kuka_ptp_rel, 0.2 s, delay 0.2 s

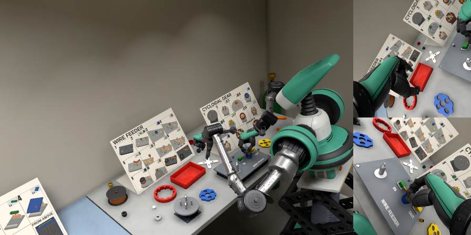R joints 102 21 -87 133 54 -95 94, 357 63 89, 1 1 -100, 96 27 1, 0, tips 28 52 117, 23 61 125, 7 61 125, -10 42 59, -21 40 54. L joints 28 69 16 125 87 -85 -8, 456 307 205, 17 4 -99, -76 64 -10, 33, tips 15 -14 124, 15 -79 126, 7 -44 74, -10 -41 66, -21 -39 59. Torso joints 179. Base. Camera -352 1464 1169, 56 -68 -48, -81 -58 -12

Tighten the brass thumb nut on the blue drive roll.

R: PTP_REL {A1 -0.08, A2 6.32, A3 0.30, A4 -0.34, A5 5.21, A6 14.39, A7 -22.01}
R: GRIP(41.7)
R: SET_thumb({thumb_x -6.5, thumb_y -8.9, thumb_z -0.6})
R: SET_middle({middle_x 0.7, middle_y -1.5, middle_z -0.2})
R: SET_little({little_x 1.0, little_y -0.2, little_z 2.1})
L: PTP_REL {A1 -0.42, A2 -0.31, A3 0.72, A4 -0.19, A5 0.06, A6 -0.28, A7 -0.39}
L: GRIP(33.3)
SET_base({forward -0.4, left -0.1, turn_left -0.04})
